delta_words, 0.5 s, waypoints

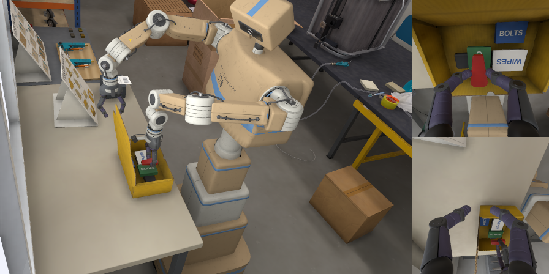R -201 988 1272, 12 99 -10, 92 -7 40, 37, tips 0 -27 146, 0 26 147. L -10 1050 1087, 0 100 0, -39 0 92, 24, tips 0 17 146, 0 -23 146. Base. Camera 1942, 13 62 77, 98 -21 0

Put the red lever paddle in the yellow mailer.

R right 0 open 1t500500500i500500500 L left 3 down 29 near 2 tipaway 0 close 15t500498499i500504499
